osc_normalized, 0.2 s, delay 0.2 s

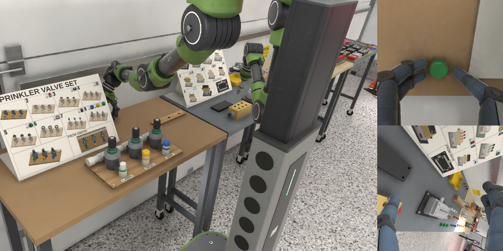R 396 -492 188, 60 -53 -60, 45 -39 80, 126, tips 0 -75 146, 12 74 147, -12 74 147. L 686 136 22, 0 -3 -100, 12 99 -3, 42, tips 0 30 145, 12 -29 146, -12 -30 147. Camera -433 893 792, 55 -67 -50, -73 -67 11

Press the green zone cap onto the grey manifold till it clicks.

[0.000, 0.000, 0.000, 0.000, 0.000, 0.000, -1.00, 0.000, 0.000, 0.000, 0.000, 0.000, 0.000, 0.000, 0.000, 0.000, 0.000, 0.000, 0.000, 0.000, 0.000, 0.000, 0.34, 0.000, -0.012, -0.001, 0.000, 0.015, -0.003, 0.000, 0.013, 0.004]
